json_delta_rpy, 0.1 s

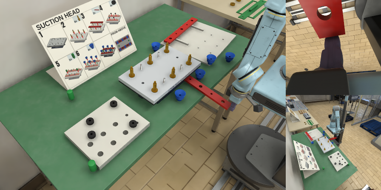R 193 363 1, 0 0 -100, -1 -100 0, 0. Base. Camera 30 1087 769, 46 -50 -73, -73 -68 0

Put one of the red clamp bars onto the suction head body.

{"arm": {"position": {"x": 6.2, "y": -0.2, "z": 0.2}}}
